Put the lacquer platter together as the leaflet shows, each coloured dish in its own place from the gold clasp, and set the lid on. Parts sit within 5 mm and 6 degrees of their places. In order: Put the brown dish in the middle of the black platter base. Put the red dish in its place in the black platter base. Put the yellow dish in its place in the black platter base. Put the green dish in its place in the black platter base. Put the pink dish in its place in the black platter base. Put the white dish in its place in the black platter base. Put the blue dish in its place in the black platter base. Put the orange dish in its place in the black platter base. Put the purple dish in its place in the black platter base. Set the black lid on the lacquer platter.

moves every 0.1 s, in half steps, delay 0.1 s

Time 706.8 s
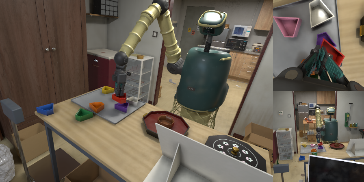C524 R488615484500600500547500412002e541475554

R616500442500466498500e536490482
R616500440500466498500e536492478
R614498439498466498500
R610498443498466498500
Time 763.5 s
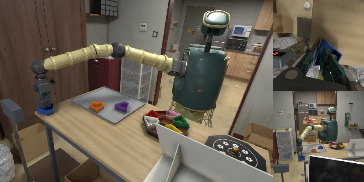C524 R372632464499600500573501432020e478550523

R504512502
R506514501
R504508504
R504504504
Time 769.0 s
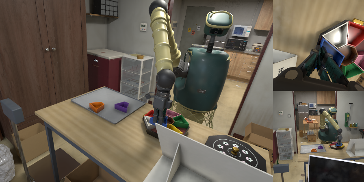C524 R542618420500600500557500582002e534485513

R496502500
hold
hold
R502510498
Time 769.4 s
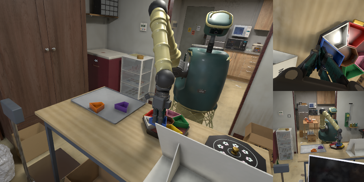C524 R541618420500600500557500582002e534485513

R502522496
R500528496
R500528498
R502528502
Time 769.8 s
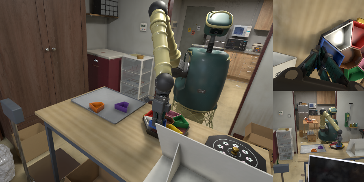C524 R541623419500600500557500582002e534487511

R504528504
R502528504
R500524502
R500516502
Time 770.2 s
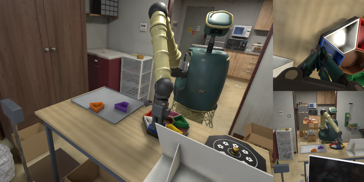C524 R542629419500600500557500582002e534489508

R500510500
R502506500
hold
R502500500500498500500
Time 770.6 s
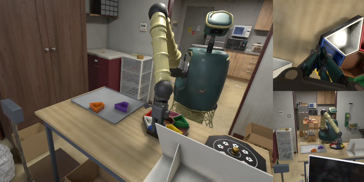C524 R542631419500600500557500582002e534490506

hold
R500500500500500500500
R500500500500500500516
hold
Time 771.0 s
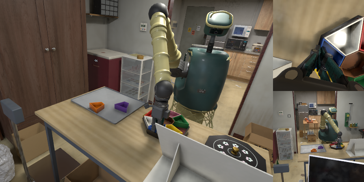C524 R542631419500600500556500583002e534490506

hold
R500500502
hold
hold
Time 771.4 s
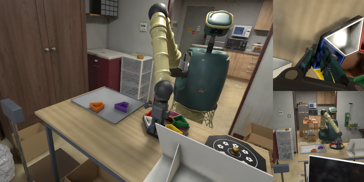C524 R542631420500600500556500583022e534490506

hold
R500486500
R500470500
R500450500
R494440503
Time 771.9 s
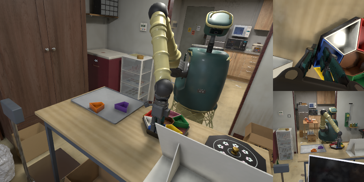C524 R541629419500600500556500583022e534489508

R473456513500502500500
R451480526500504500500
R422496541500506500500
R402498554500508500500
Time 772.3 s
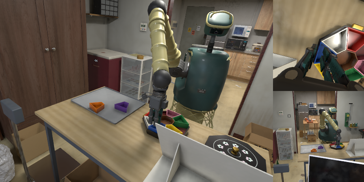C524 R536619423500600500557500582022e532486516

R386498561500508500500e439508565
R384500562502508500500e439512565
R382500562502508502500e447512565
R383500564500508502500
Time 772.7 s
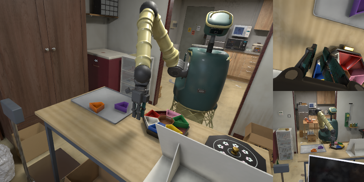C524 R513619435501600500562500579022e519487529

R383500566500508502500
R383500564500508502500
R384500562502508502500
R384498562502508502500
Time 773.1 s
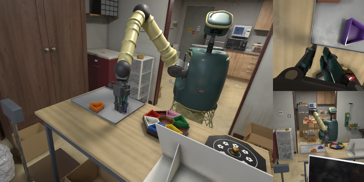C524 R488619449500600499566500575022e509491544

R384498562500508502500e460526555
R386498559500508502500e462528553
R390500559500508502500e467528544
R396498554502508502500e472526537
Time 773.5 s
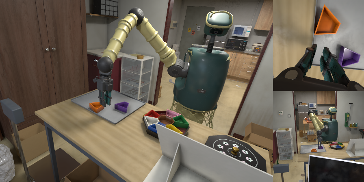C524 R463619462501600499571500571022e500496556

R422498541
R449500526500504502500
R475506513
R493514505
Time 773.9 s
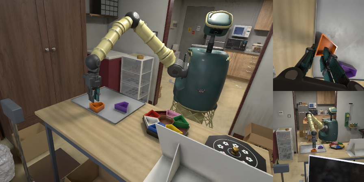C524 R445620472501600500574500568022e495501563

R500522500
R502522498
R502514500
hold
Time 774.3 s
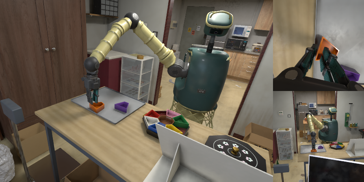C524 R444624472500600500574500567022e494503562

hold
hold
hold
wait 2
R502496500
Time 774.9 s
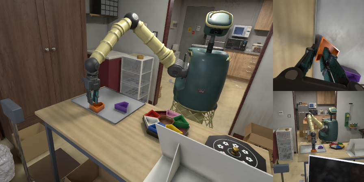C524 R444624472500600500574500567022e493503562

hold
R502498500
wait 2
R502508500
R502520502
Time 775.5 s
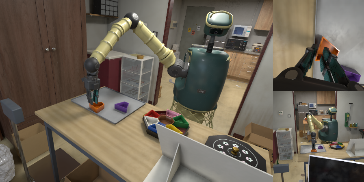C524 R444624472500600500574500567022e494503562

R500530502
R500532500
R502530500
R502524500
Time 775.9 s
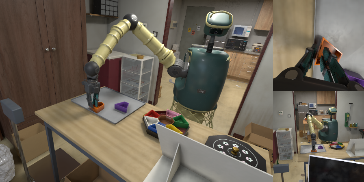C524 R444630472500600500574500567022e492505560

R502514500
hold
R502500500
R500498500500500500478
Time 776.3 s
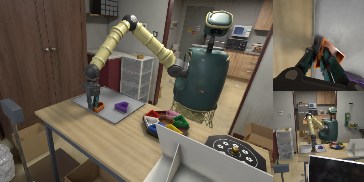C524 R444634472500600500574500567022e491506558

hold
hold
hold
hold
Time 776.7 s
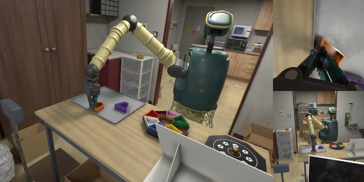C524 R444634472500600500574500567002e491507558

hold
R502490500
R502476500
R502446500e510482519
R504422502500502500500e519472526
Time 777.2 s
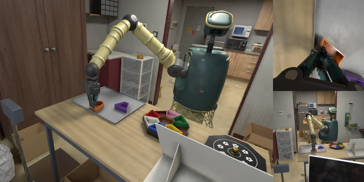C524 R444631472500600500574500567002e492506559

R514420500500506500500e526466519
R528438499502514500500e531462508
R554466500502530500500
R583486501500544500500
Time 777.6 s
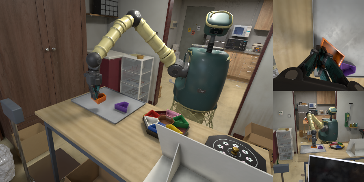C524 R447617472500600500577500563002e497498563

R607494502500556500500
R621496502500566500500
R625496502502570498500
R625498504502570498500
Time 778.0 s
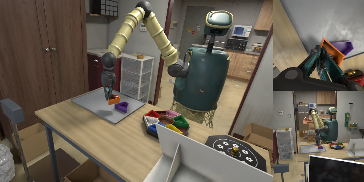C524 R471615472499600500598501521002e513484557

R625498506500570498500
R627498503500570498500e608450459
R627498503500570498500
R627500501500570498500
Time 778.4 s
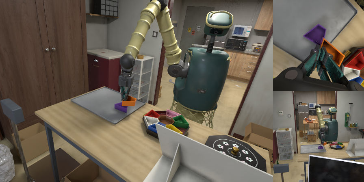C524 R498615473499600500595501469002e537471546

R627498501500570498500
R629498503500570498500
R629500503500568498500
R627500503500568498500
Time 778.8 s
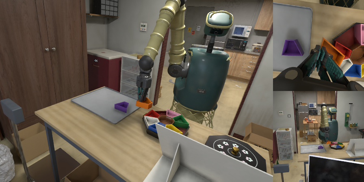C524 R525615473499600500567501426002e564464536

R617500503500564498500
R605500502500558498500
R577502503500544496500
R549504502500528496500
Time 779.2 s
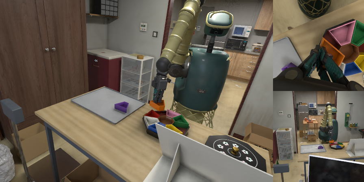C524 R549615474499600501527501404002e592462531

R522510499
R508514499500504498500
R502510498
R502504500
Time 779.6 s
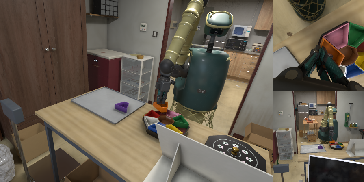C524 R553617474500600500518500402002e597462529

hold
hold
R498510498
R498522498498498502500
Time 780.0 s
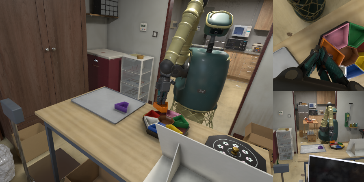C524 R553618474500600500518500402002e597462529

R498530498
R500530500
R502528498
R502528496
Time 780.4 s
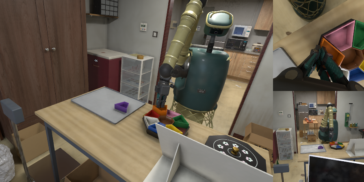C524 R553624474499600500519500402002e593464524

R500528496
R500524498
R500518500
R502510502
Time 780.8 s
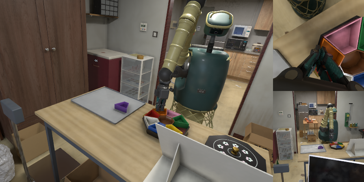C524 R553630473499600500519500402002e589466519

R502504502
R500502500
hold
hold
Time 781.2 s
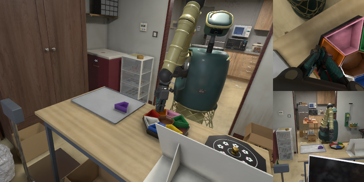C524 R553631473500600500519500402002e588467518

R500500500
hold
hold
hold
R500500500500500500516
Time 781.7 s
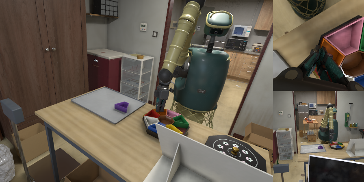C524 R553631473500600500519500402002e588467518

hold
hold
hold
hold
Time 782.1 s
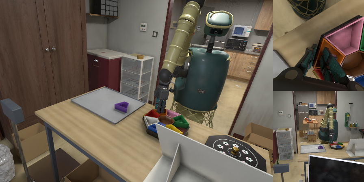C524 R553631473500600500519500402022e588467518

hold
R500488500
R500474500
R500454500500502500500
R494442501
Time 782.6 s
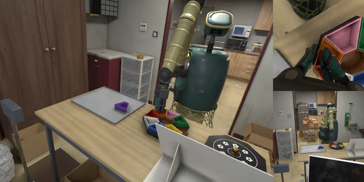C524 R553628473500600500519500402022e590466520

R474456503500508500500
R450478504500516500500
R416496506502526500500
R390500507502534500500
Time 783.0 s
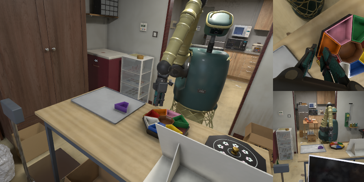C524 R547619474500600499513499401022e593463526

R378500508500538500500
R374500509500540502500
R372500507500542502500
R374500505502540502500
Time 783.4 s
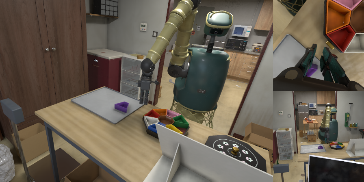C524 R522619476500600500485500401022e581466520

R376500506502538502500
R386502507500536502500
R416502504500526502500
R446502502500516502500
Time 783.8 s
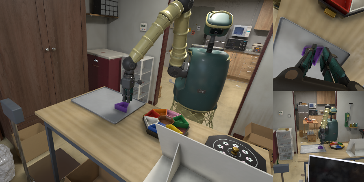C524 R495619477501600500458501409022e568472513

R474508501500508502500
R492518503500504502500
R498524502
R500522500
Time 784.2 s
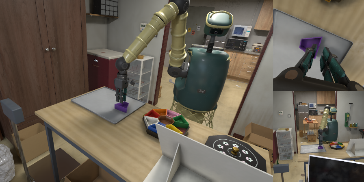C524 R488620478501600500451501413022e563475510

R502512498
hold
hold
hold
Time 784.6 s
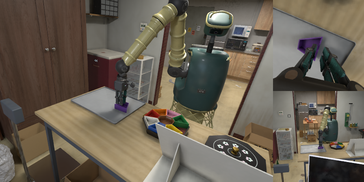C524 R488624478500600501451501413022e561476509

R500510502
R500520502
R502530500
R500534500
